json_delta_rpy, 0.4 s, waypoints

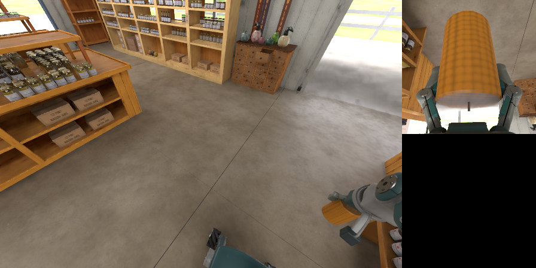R 338 -85 1056, 35 -9 -93, 27 96 0, 51. Base. Head 30 45. Camera 11 195 1485, 61 35 -71, 50 -87 0

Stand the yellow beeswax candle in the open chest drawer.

{"arm": {"position": {"x": -0.1, "y": 0.0, "z": 0.5}, "grip": 0.61}, "base": {"forward": 125.0, "left": 38.6, "turn_left": 0.3}}
